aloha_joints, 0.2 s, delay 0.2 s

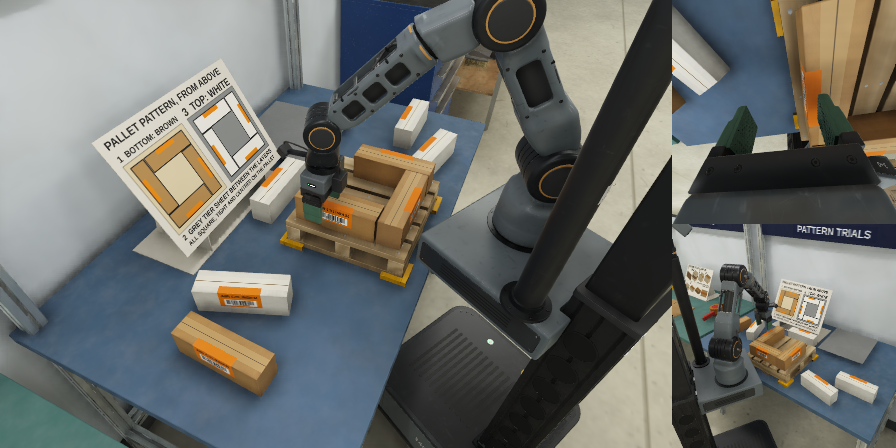R joints -50 25 110 -1 44 22, 345 329 181, 3 1 -100, 47 -88 1, 76. Torso joints 524. Base. Camera -220 715 791, 57 -43 -70, -60 -80 0
[-0.865, 0.428, 1.915, -0.025, 0.769, 0.392, 0.81, 0.524, 0.000, 0.000, 0.000]

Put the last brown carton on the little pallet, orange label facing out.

[-1.066, 0.563, 1.721, -0.119, 0.749, 0.676, 0.87, 0.524, 0.000, 0.000, 0.000]
